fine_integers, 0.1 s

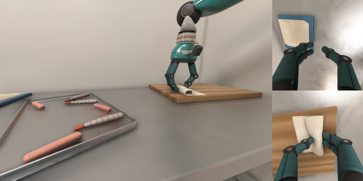R 500 -301 887, 0 3 -100, 18 98 3, 20, tips 0 -18 144, 12 19 146, -12 19 146. L 495 322 938, 24 0 -97, -97 1 -24, 21, tips 0 20 145, 12 -18 147, -12 -18 147. Base. Head -18 12. Camera 183 -29 956, 93 -30 -21, -31 -95 0
50006,-30117,88720,2834,31283,469,2000,0,-1832,14420,1152,1876,14570,-1151,1880,14568,49506,32232,93838,-20802,21010,-2529,2091,0,1964,14535,1151,-1838,14655,-1151,-1835,14670,0,0,0,-3126,2092

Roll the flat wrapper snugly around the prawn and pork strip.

50075,-30197,88723,2831,31254,1167,475,0,-1587,14341,1152,1628,14506,-1152,1723,14580,49513,32247,93830,-20803,21009,-2527,2093,0,1976,14534,1152,-1799,14612,-1151,-1845,14701,8,-5,0,-3122,2092
